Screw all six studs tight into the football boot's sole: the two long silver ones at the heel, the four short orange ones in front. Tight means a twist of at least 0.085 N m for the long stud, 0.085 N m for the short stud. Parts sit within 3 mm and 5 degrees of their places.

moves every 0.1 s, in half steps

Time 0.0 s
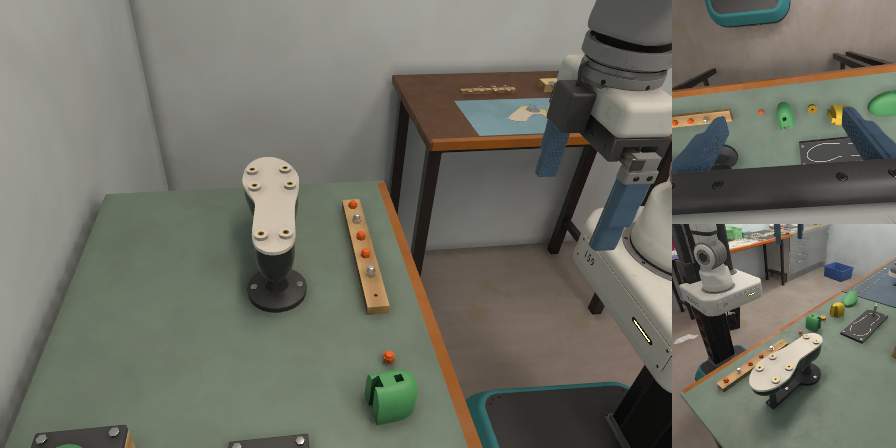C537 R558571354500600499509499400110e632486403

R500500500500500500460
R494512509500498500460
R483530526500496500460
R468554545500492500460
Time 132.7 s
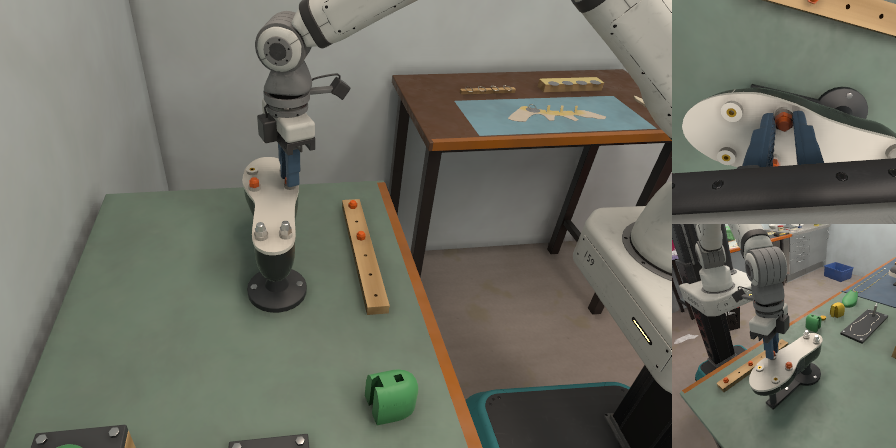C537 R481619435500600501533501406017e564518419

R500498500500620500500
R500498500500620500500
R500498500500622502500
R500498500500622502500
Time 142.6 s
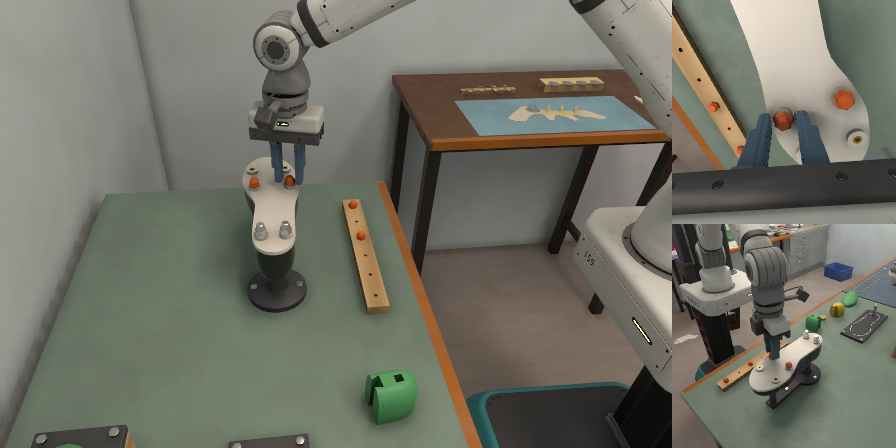C537 R481619435501600500400501505024e563519420

R500500500500378500500
R500500500500378500500
R500500502500378498500
R500498502500378498500
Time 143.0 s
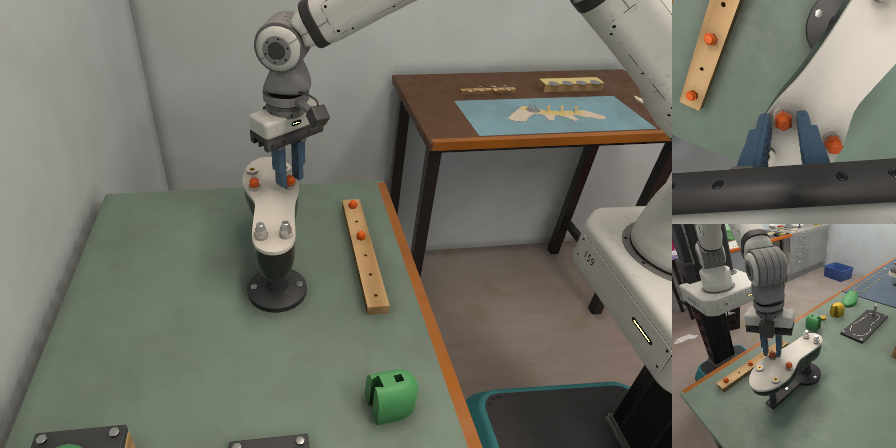C537 R481619435500600500432501426024e563519420

R500500500500378500500
R500500500500378500500
R500500500500380500500
R500500500500380500500
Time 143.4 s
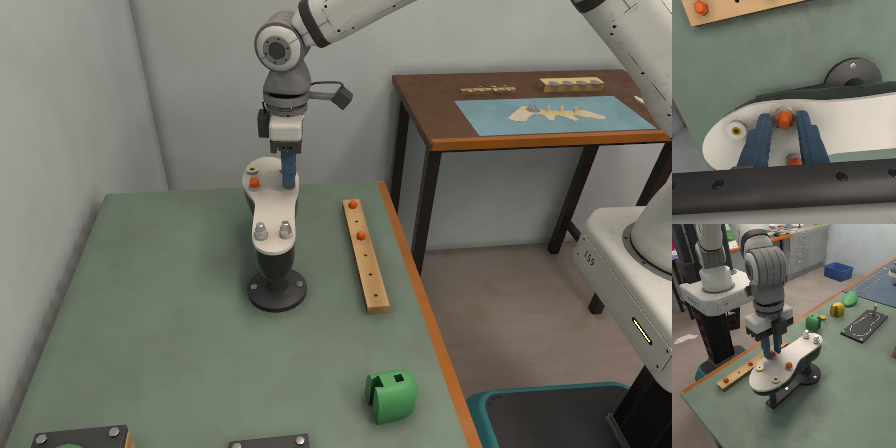C537 R481619435500600500513500401024e563518420

R500500500500378500500
R500498500502378500500
R500498500502378500500
R500500500500378498500
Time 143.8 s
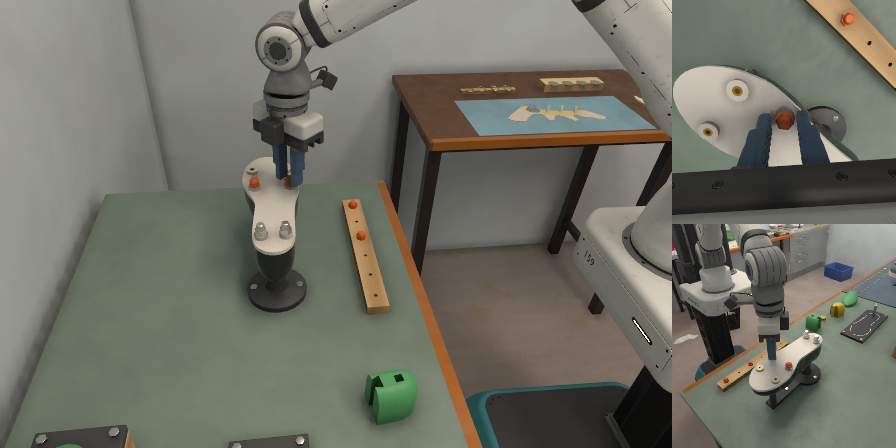C537 R481619435499600501584501446024e564518419

R500500500500378498500
R500500500500378500500
R502500500500378500500
R502498500500388500476
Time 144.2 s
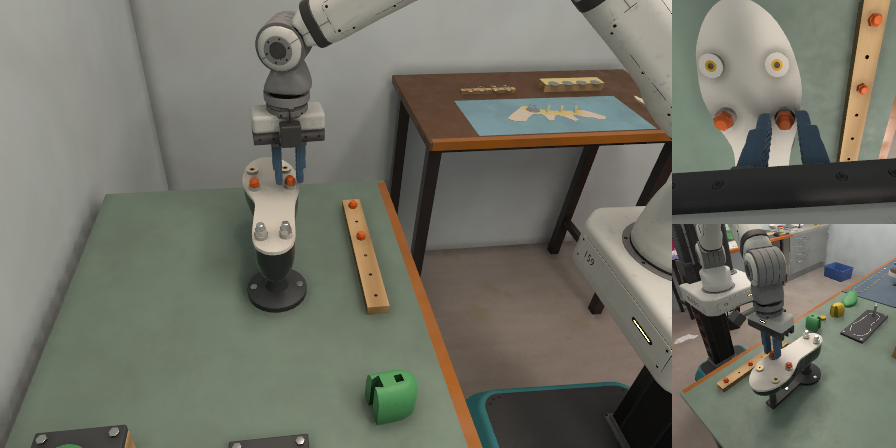C537 R481619435499600500595501530024e564518420

R500500500500428500500
R500500500500472500500
hold
hold
